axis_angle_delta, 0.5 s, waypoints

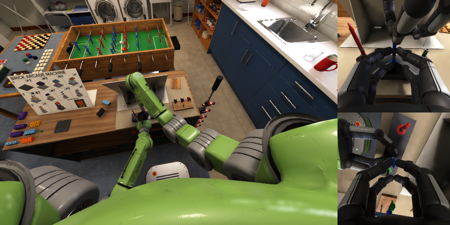R 529 86 886, 0 0 -100, 94 35 0, 5, tips 19 -10 147, 18 11 147, -18 7 146, -18 -7 146. L 511 104 830, 94 2 -34, 2 -100 0, 4, tips 19 11 146, 18 -9 146, -18 -5 146, -18 8 146. Base. Camera 98 -10 1548, 49 -8 -87, -16 -99 0

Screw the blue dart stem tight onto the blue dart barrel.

right position: 1.1 1.4 0.0; rotation: 0.00 0.00 1.00 59.6; gripper: 1.4; thumb: 0.0 -0.5 0.0; index: 0.0 0.4 0.0; middle: 0.0 0.7 0.1; ring: 0.0 -0.6 0.0
left position: 0.0 0.0 0.0; gripper: 0.0; thumb: 0.0 -0.4 -0.2; index: 0.0 0.8 -0.3; middle: 0.0 0.6 -0.3; ring: 0.0 -0.6 -0.2
base: 0.0 0.0 0.0
